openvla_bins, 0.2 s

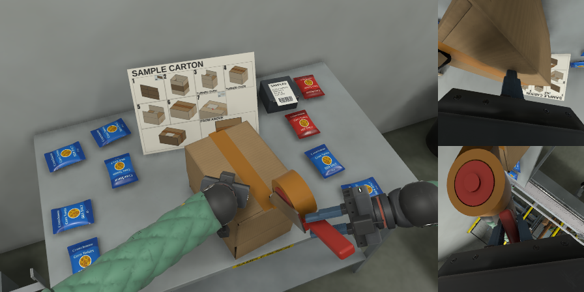R 196 164 807, -92 25 30, 33 91 26, 26. L 29 95 1010, 17 -13 98, -97 -21 13, 0. Base. Camera 1110, 2 -60 -80

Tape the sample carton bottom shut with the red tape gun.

127 122 122 127 128 128 0 128 128 128 128 128 128 1 128 128 128
